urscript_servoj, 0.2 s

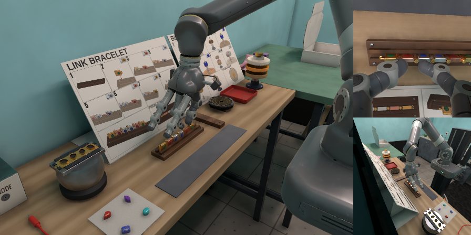R joints 64 48 81 120 -70 71 -67, 505 10 65, 0 10 -100, 0 100 10, 14, tips 0 -18 174, 30 125 157, 0 19 178, -30 125 157. Torso joints 705. Camera 78 600 473, 54 -69 -48, -79 -61 0
servoj([1.1185, 0.8442, 1.4083, 2.1009, -1.2271, 1.2330, -1.1725])
rq_move(231)
set_thumb([0.000, -0.018, 0.174])
set_index([0.030, 0.125, 0.157])
set_middle([0.000, 0.019, 0.178])
set_ring([-0.030, 0.125, 0.157])
set_torso([0.705])

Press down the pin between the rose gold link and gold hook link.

servoj([1.1286, 0.8458, 1.4162, 2.1023, -1.2171, 1.2328, -1.1806])
rq_move(217)
set_thumb([0.000, -0.027, 0.178])
set_middle([0.000, 0.018, 0.178])
